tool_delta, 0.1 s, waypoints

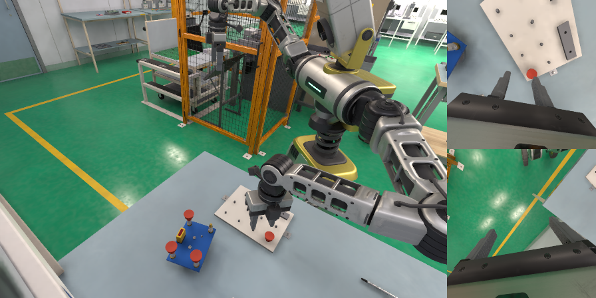R -14 288 952, 0 100 0, 21 0 -98, 110. L 143 555 378, 0 100 0, 98 0 21, 45. Base. Camera 647, 3 61 79, 100 -6 0

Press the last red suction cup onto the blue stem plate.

R500500501 L491530538499500500501 B500500500
